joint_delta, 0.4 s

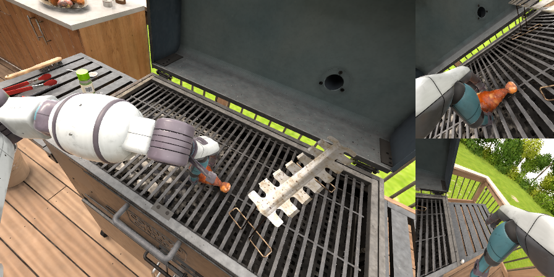R joints 147 19 -75 92 -105 100 -111, 755 79 403, 0 0 -100, 100 0 0, 119, tips 21 -13 152, 30 130 154, 6 130 155. L joints -44 74 90 136 59 -88 73, 497 557 113, 0 0 -100, -71 -70 0, 50, tips 21 -22 153, 30 -92 154, 6 -93 154. Torso joints 281. Camera 366 212 652, 25 64 -73, 96 -24 12

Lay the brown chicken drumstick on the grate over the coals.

R500500500500500500500500 L513502514497516482489485t501491499i500506499m500503499
